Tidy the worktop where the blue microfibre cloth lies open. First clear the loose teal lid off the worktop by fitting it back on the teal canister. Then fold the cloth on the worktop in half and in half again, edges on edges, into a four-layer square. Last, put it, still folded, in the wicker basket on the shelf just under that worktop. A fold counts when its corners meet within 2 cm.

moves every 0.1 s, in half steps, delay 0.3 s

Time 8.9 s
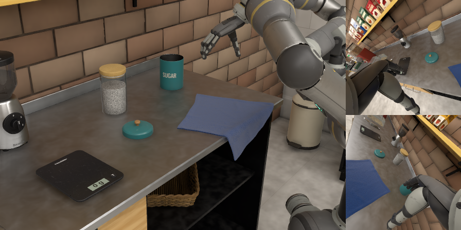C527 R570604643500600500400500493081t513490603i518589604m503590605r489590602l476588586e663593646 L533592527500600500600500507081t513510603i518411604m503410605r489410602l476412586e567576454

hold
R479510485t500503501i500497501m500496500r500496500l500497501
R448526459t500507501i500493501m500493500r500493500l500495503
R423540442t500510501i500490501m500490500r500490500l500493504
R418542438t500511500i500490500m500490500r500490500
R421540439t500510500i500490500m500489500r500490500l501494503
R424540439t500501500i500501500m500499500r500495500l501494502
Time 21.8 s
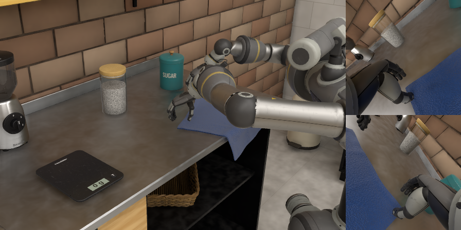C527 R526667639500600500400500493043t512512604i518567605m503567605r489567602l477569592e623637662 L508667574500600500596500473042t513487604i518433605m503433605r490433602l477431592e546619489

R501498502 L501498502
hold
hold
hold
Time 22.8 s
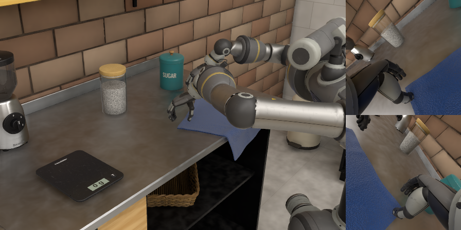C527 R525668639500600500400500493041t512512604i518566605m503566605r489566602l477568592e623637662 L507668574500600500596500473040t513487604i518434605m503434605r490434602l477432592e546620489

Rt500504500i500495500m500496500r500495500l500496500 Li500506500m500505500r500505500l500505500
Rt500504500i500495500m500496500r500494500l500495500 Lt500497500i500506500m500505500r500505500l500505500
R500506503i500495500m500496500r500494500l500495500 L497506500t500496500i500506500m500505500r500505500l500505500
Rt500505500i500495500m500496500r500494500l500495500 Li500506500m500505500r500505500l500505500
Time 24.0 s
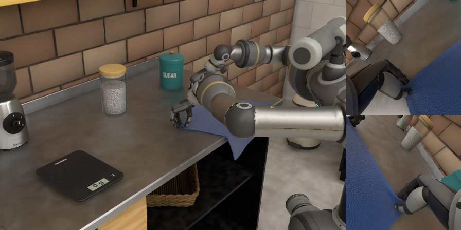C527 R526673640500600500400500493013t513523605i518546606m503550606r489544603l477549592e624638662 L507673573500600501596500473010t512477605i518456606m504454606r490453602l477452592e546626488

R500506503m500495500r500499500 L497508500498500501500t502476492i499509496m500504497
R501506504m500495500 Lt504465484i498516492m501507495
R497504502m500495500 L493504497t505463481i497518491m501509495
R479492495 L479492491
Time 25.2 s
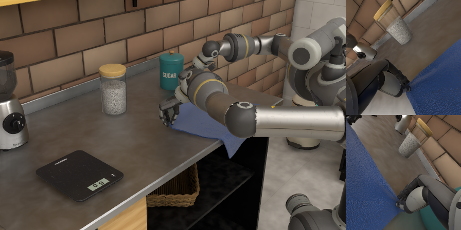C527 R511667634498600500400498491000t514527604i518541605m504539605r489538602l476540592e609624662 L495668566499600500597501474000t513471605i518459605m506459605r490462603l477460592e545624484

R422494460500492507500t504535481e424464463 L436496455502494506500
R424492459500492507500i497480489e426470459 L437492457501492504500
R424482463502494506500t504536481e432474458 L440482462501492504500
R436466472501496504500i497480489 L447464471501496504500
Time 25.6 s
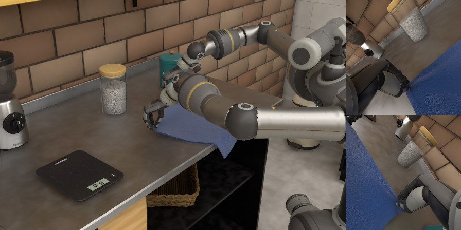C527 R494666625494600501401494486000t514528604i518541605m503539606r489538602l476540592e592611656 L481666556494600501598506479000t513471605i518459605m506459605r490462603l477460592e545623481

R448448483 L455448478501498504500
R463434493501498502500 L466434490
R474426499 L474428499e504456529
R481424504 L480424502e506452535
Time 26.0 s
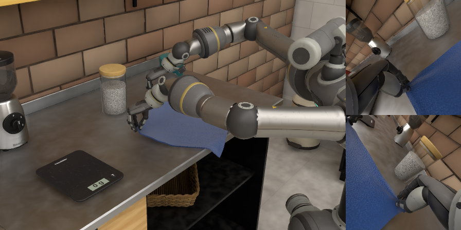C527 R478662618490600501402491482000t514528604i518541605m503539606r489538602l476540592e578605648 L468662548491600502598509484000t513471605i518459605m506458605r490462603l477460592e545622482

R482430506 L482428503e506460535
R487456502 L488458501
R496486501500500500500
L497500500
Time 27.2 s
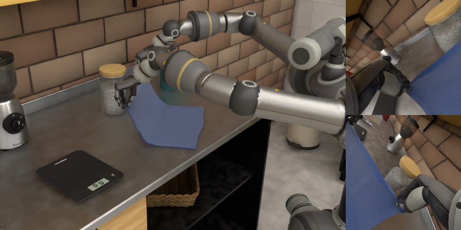C527 R470641617490599502402490481000t514528604i518541605m503539606r489538602l476540592e573598642 L460641548490599502598510484000t513471605i518459605m506458605r490462603l477460592e547611491

R582510487502500506500 L582510483502498506500
R588512488502500506500 L587512487502498506500e506494416
R589522490499500506500 L588522488501500504500e509496427
R588528488499498506500 L587526487499500506500e510502436
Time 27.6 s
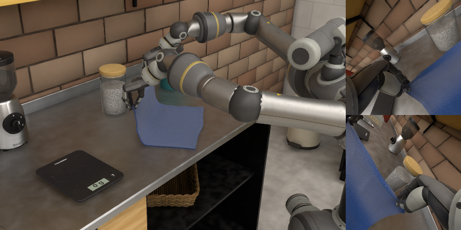C527 R479642616487599502403488481000t514528604i518541605m503539606r489538602l476540592e579599646 L468642546487599502598513484000t513471605i518459605m506458605r490462603l477460592e546611482

R587534487502498506500 L585534485500500507500e509508444
R582540487502500506500 L582542487501500504500
R573548489501500504500 L575548488501500504500
R567552491501500504500 L569552490501500504500
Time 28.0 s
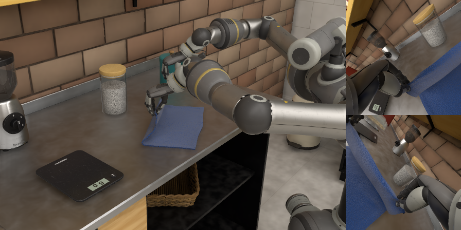C527 R497647613482598502404483480000t514528604i518542605m503539606r489538602l476540592e594606656 L487647544482598503597518485000t513470605i518459605m506458605r490462603l477460592e548611466

R560554491 L560554491501500504500
R551552493500500503500 L549552492e504522485
R543554494 L541554492e503522490
R538554495501498502500 L538554495500500503500e501526492
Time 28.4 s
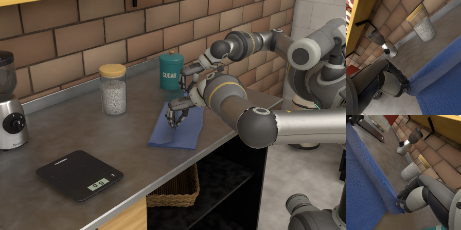C527 R513657611478597503404479480000t514528604i518542605m503540606r489538602l476540592e607621661 L502657541478598503596522485000t513470605i518458605m506458605r490462603l477460592e549615458

R526542496 L528542495m498511494
R512520499 L513520498
hold
R501500502500500500500 L500500500
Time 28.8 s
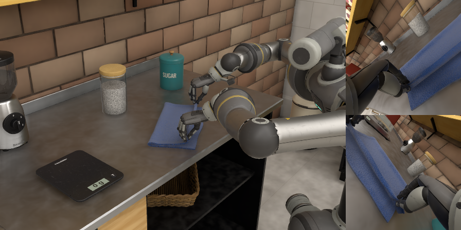C527 R522668609476597504405478480000t514528604i518542605m503540606r489538602l476540592e615631662 L511668540476597504596524485000t513470605i518458605m506458605r490462603l477460592e550621456

Rt503535482 Lt505465481
R501500502493500497500t503530485i498484492m501493495r500504501l499503500 L500500500500500497500t504470485i498516492m501506496r499497500l499497501
R503500500485498493500t500511496i500505501m500509500r499512502l497513502 L504500499499500496500t502491496i500498499m500492500r499485502l497487502
R506500501487496492500t499488500i500521500m499521500r499525502l498523501 L506498498499500496500t501514501i500479501m500479501r498472502l498477501
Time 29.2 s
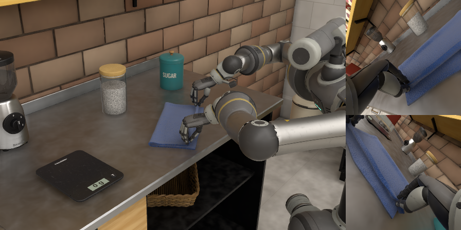C527 R523669609476597504405477480000t514528604i518542605m503540606r489538602l476540592e617633662 L512669540476597503596524485000t512470604i518458605m503459605r490462603l477460592e550622455

R506500501494498492500t498480500i500526500m498525500r499525500l502522500 L506498498498500494500t500521501i500477501m500477501r500478500l502474499
R504498499500500493500t499478501i499520498m499519499r501517499l502515499 L506500498500500493500t500522500i499482499m500483499r501488498l502483498
R506498498503500493500t500489500i500510499m500511499r501507498l501508499 L506500501500500493500t500511499i500489499m500491499r502493498
R506500498501500494500i500502500m500504500r501503499l501506499 L507500500500500493500t500503499i500495499r501495499l501497499
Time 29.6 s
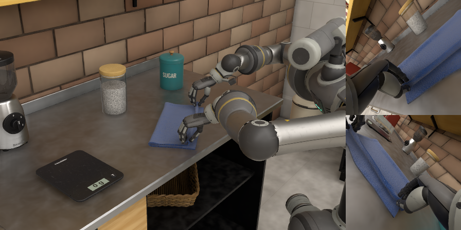C527 R524669609480598496404480480016t514526604i518554606m504554606r488556604l474557594e619634662 L513669540479598503597521485017t513475605i518446606m503444606r488441605l474443594e550622455

R506500498501500494500l501504499 L507500500498500494500
R513500498503500488500 L513500498498500487500
R525500494506500474500 L522500496496500474500
R531488495507500468500 L529490496497500468500
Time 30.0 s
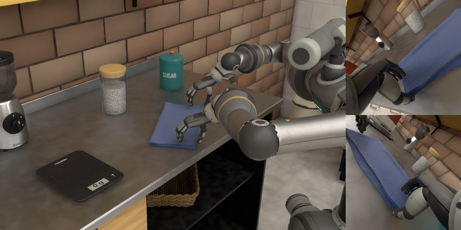C527 R525669609485599496403485480046t513510604i518569606m503569605r489568602l476570592e618633662 L514669539484599503598516485046t513490604i518432605m504431605r489431602l477430592e550622455

R531472495507500473500 L532476497496500471500e501474502
R526450491504500482500 L525452497496500481500
R516428488 L513428498499500491500
R498432477500490497500 L503436498500508497500
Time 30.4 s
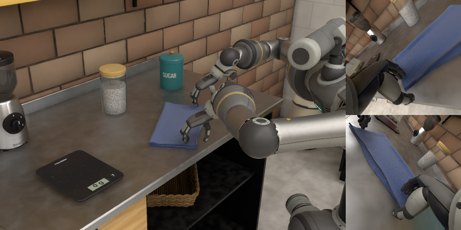C527 R531668608503600500402503480046t513510604i518569606m503569606r489569602l477571592e615630662 L520668539502600500599498485046t513490604i518431605m504431605r489431602l477430592e550620455

R478458459500476500500 L495462496500522500500
R462482444500468503500 L489486498501532502500
R453496435498464504500e438434478 L489496498501536502500
R450500430498464504500e428438473 L490496500502536503500e508504477
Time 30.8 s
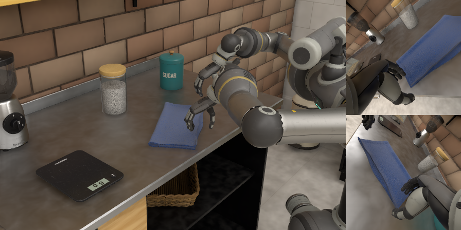C527 R533655604508600502404508475046t513510604i518569606m503569606r489569602l477571592e610624662 L522656538508600499598492481046t513490604i518431605m504431605r489431602l477430592e551613455

R447504430498464504500e425444465 L489498498502536503500e509504479
R447504430498462504500e426450459 L490498500503538500500e509508481
R447504430498462504500e424460453 L487502499503538500500
R447504430498464504500 L484502499502536503500
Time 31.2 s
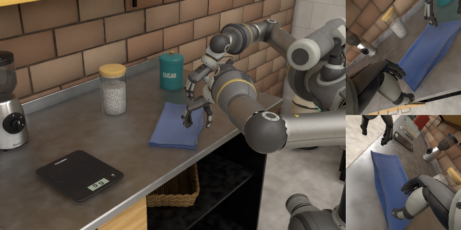C527 R522654590505600503413506451046t513510604i518569606m503569606r489569602l477571592e597610658 L520654538506600498590494456046t513490604i518431605m504431605r489431602l477430592e552614450

R448504431498464504500 L487504499502536503500
R448502431498464504500 L487502499501538502500
R447504430500464503500 L486504501503538500500
R447504430501462504500 L487506499503538500500
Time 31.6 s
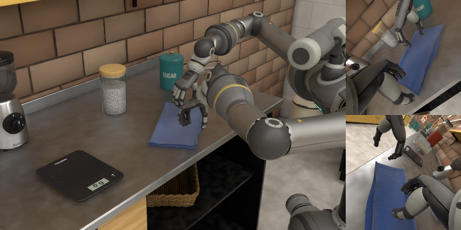C527 R511655575502600503430504429046t513510604i518569606m503569606r489569602l477571592e581600648 L517655538504600498574496433046t513490604i518431605m504431605r489431602l477430592e553616447

R450504430499462506500 L489506498502536503500
R449502433498464504500 L490504500502536503500
R449504433498464504500 L490506500501538502500
R453508438498464504500 L488508501501538502500e496512508
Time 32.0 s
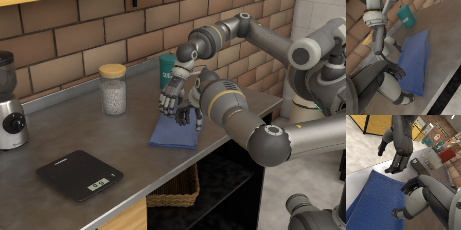C527 R500655560499600503452502412046t513510604i518569606m503569606r489569602l477571592e566599636 L514655538503600499553497415046t513490604i518431605m504431605r489431602l477430592e554620446

R460514445500466503500 L489510498501536502500
R471534459500474503500 L489528498501526502500
R480560472 L488560501
R488558487 L491560501
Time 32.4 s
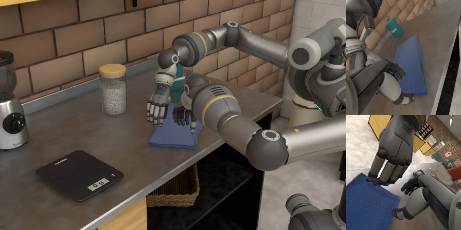C527 R489657547496600501477500403046t513510604i518569606m503569606r489569602l477571592e553604622 L512657538501600500528499404046t513490604i518431605m504431605r489431602l477430592e553624447

R495528496 L496530501500500500500
hold
L502498499
hold
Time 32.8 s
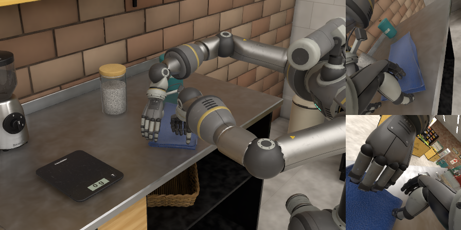C527 R485667541495600501485500401046t513510604i518569606m503569606r489569602l477571592e547611614 L510667538501600500520500402046t513490604i518431605m504431605r489431602l477430592e553630448

hold
R500500500
R500500500 L500498500
L498500501
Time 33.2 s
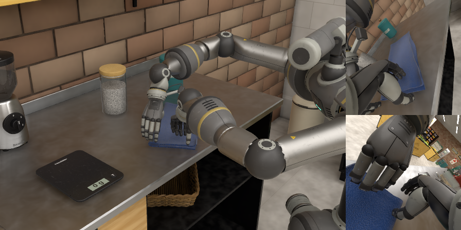C527 R485667541495600501485500401046t513510604i518569606m503569606r489569602l477571592e547611614 L510667537500600500520500402046t513490604i518431605m504431605r489431602l477430592e553631448

hold
hold
hold
R503516500t500503500i500498500m500498500r500498500l500499500 L501516502t500497500i500502500m500502500r500502500l500503500
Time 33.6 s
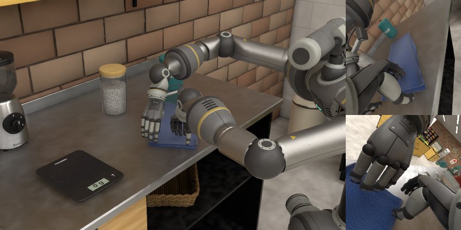C527 R485667541495600501485500401046t513510604i518569606m503569606r489569602l477571592e547611614 L510667538500600500520500402046t513490604i518431605m504431605r489431602l477430592e553631448

R504532502t500506500i500495500m500495500r500495500l500496500 L502532503t500494500i500505500m500505500r500505500l500506500
R502538503m500495500r500495500 L501538502i500505500r500505500
R501526502t500504500i500494500m500495500r500495500l500496500 L500528500t500496500i500505500m500505500r500505500l500505500e502506499
R502514499t500504500i500494500m500495500r500494500l500496500 L500514500t500496500i500505500m500505500r500505500l500505500e502500499
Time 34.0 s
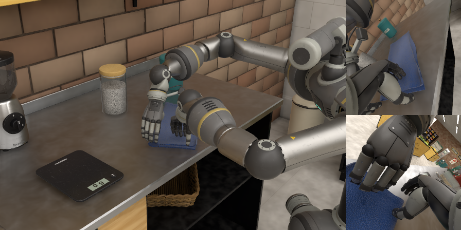C527 R486669541495600501485500401044t513511604i518567606m503568606r489568602l477570592e547612614 L510669538500600500520500402044t513489604i518433605m504432605r489432602l477431592e553631448

Ri500493500m500494500r500494500l500496500 Li500505500r500505500l500505500
Rt500504500i500493500m500494500r500494500l500496500 Lt500497500i500505500m500505500r500506500l500505500
Ri500493500m500494500r500494500l500496500 L496508498t500497500i500505500m500505500r500506500l500505500
R500506500t500505500i500493500m500494500r500494500l500495500 Lt500497500i500505500r500506500l500505500
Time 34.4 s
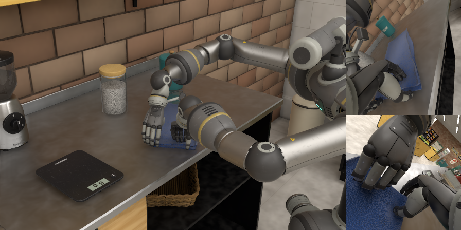C527 R486673542494600501485500401032t513515604i518560606m503561606r489560602l477565592e547614614 L510673538500600501520501402032t513483604i518438605m504438605r489438602l477439592e553633449

Rt500505500i500493500m500494500r500494500l500495500 Lt500497500i500505500m500504500r500506500l500505500
Rt500506500i500493500m500494500r500494500l500495500 L498508497t500496500i500505500m500504500r500506499l500505500
Rt500506500i500492500m500494500r500494500l500494500 L496508495t500496500i500506500m500504500r500507499l500504500
Rt500507500i500492499m500494500r500494500l501494500 L496508495t500496500i500506499m500504500r500506500l500504500
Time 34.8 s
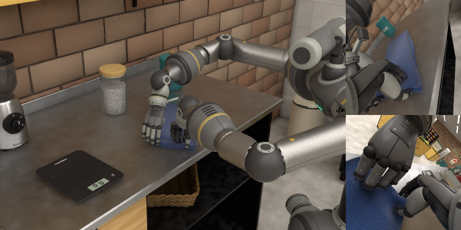C527 R486673542494600501485500401023t513516605i518551606m503553606r489553603l476559592e547614614 L510673539500600501520501402025t513480604i518443605m504443605r489444603l477445592e553633449

Rt500508499i500492498m500494499r500494499l501494500 Lt500496500i500507499m500504500r500505500l500505500
Rt500509499m500494499r500494499l500494500 L496508498t500496500m500504500r500505500
Rt500503500m500494500r500494500l500494500 L496508498t500496500i500505500m500504500r500506500l500505500
Rm500495500l500494500 Lt500495500i500505500m500504500r500506500l500505500
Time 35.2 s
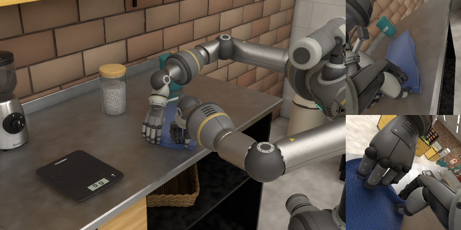C527 R486673542494600501485500401012t513519605i518543606m503546606r489545603l477552592e547614614 L509673539500600501520501402016t513476604i518447605m504447605r489452602l477450592e553633449

Rt501517496i499492497m501496498l500493500 L496508495t500495500i500506500m500504501r500506499l500505500
Rt502531489i498485493m501493495 Lt501494499i500507499m500504500l500505500
Rt504540481i497480489m501491493 L495510496t501493500i500508499m500505500l500503500
Rm501490494 Lt501493500m500506500
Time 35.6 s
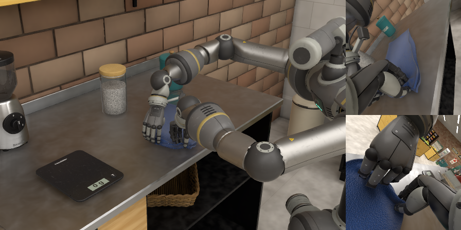C527 R486673542494600501485500401007t513520605i518540605m503540606r489539603l476544592e547614614 L509673539500600501520501402010t512473605i518451606m504451605r489458603l477457592e553633449

R497504500 L496506495t501495500i499503499r501502500
R498484501 L498486497t502493498i499504498m500502499
R498460501m501489494 L498464497t503479493i498512496m500506497
R498442501 L500444497t505466485i498518492m500509495
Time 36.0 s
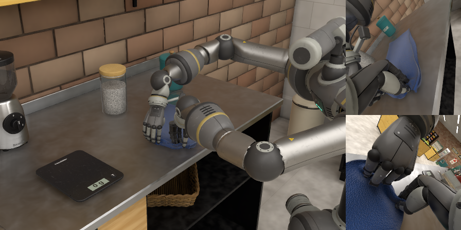C527 R486673542494600501485500401003t513525605i517539605m504540605r489539603l476540592e547614614 L508672539500600501520501402004t511471606i519455606m504454606r489460602l477460592e553633450

R503442500t504537482 L503442498t507459478i498522489m501512494
R500466500 L502466499
R498492501i497480489
Rm501489494 L498502501
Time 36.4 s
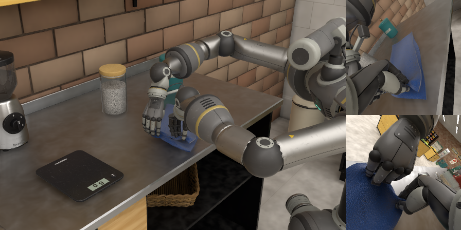C527 R486664542494600501485500401002t513525605i517540605m503540605r489539603l476540592e547611615 L508664538500600500520500402001t511469606i518456606m503455606r489460603l477460592e552630450

Rt504537481
Rm501488494
hold
Rm501488493
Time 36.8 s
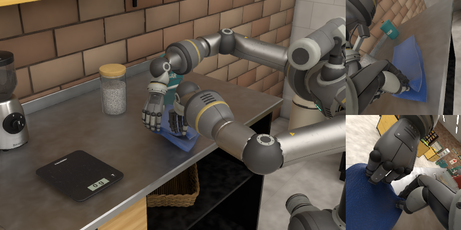C527 R486661542495600501485500401002t514526605i518540605m504540606r489539603l476540592e548609615 L508661538500600500520500402000t511469606i518456606m506455606r489460603l477460592e552628450

hold
hold
R498520494496498501500 L500520493503500500500
R496540488488498501500 L498538484508500501500e511522477
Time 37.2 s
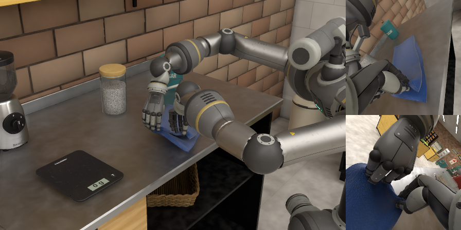C527 R486661542495600501485500401002t514526605i518540605m503540606r489539603l476540592e548609615 L508661538500600500520500402000t511469606i518456606m506455606r489460603l477460592e552628450

R497552485486500501500 L498550480508500501500
R498542487487502502500 L497542482508498501500
R500524493492500503500 L500526490506500501500
hold
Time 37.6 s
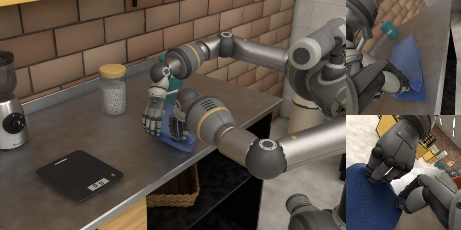C527 R486667540494600495486495401002t514526605i518540605m503540606r489539603l476540592e547612615 L508666536499600504520504402000t511469606i518456606m506455606r489460603l477460592e553631448

hold
hold
L502502499t506462478m498511494
R500502500 L500502497t504474487i499512495m498504496r499494500l498494501
